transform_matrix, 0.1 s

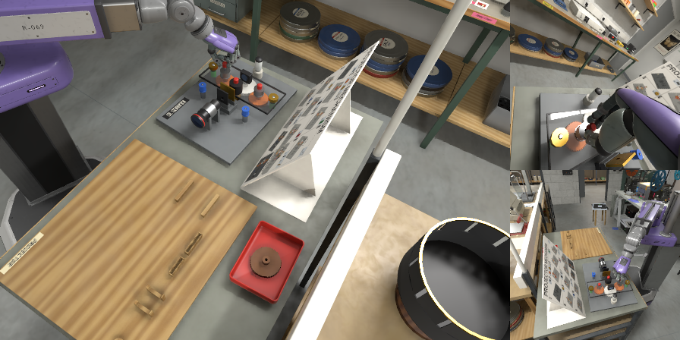R 295 601 96, 0 0 -100, 43 90 0, 10, tips 15 34 122, 23 60 122, 6 59 123, -8 31 76, -18 32 68. Base. Camera 1033 111 842, -42 37 -83, 59 80 6
matrix: -0.901 0.434 0.003 0.295 0.434 0.901 0.002 0.601 -0.002 0.003 -1.000 0.096; gripper: 0.010; thumb: 0.015 0.034 0.122; index: 0.023 0.060 0.122; middle: 0.006 0.059 0.123; ring: -0.008 0.031 0.076; little: -0.018 0.032 0.068
base: 0.000 0.000 0.000

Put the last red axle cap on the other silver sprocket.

matrix: -0.901 0.434 0.003 0.295 0.434 0.901 0.002 0.601 -0.001 0.003 -1.000 0.096; gripper: 0.000; thumb: 0.015 0.039 0.121; index: 0.023 0.058 0.121; middle: 0.006 0.057 0.122; ring: -0.008 0.030 0.074; little: -0.017 0.032 0.067
